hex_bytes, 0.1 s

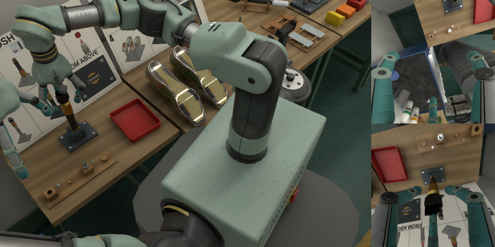R -334 727 667, 0 100 0, -100 0 -2, 55, tips 0 -35 147, 31 18 147, -31 18 147. L -329 558 411, 0 100 0, 56 0 83, 142, tips 0 82 147, 71 -41 147, -71 -41 147. Base. Camera 895, -1 78 62, 100 1 0

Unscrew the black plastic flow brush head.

7FE7FE8408037FF80AAC78008118007F47FD80080C7F9800800800800800800800000800800800800800800800800800800800800
